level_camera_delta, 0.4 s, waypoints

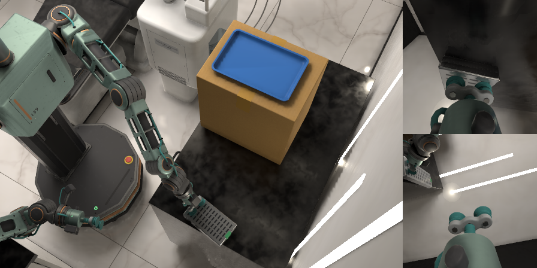R -367 1309 307, 98 0 -21, -1 -100 -1, 40. L -73 1558 418, 40 85 -33, 65 -1 76, 40. Camera 1587, -4 91 42, 100 4 0

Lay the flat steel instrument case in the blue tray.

R500500500 L447512566535499541500
